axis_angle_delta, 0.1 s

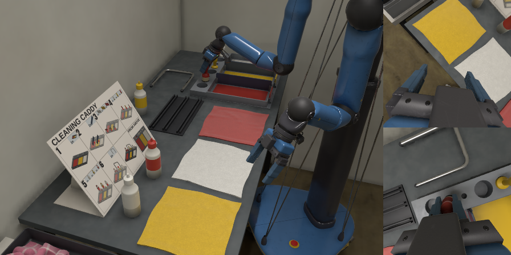R 387 -509 919, 33 -27 -90, -65 -76 0, 27. L 417 360 979, 50 7 -86, 14 -99 0, 94. Base. Camera 790 1153 1708, -16 -81 -56, -98 20 0

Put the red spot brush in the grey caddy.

right position: 0.0 0.0 0.0; gripper: 0.0
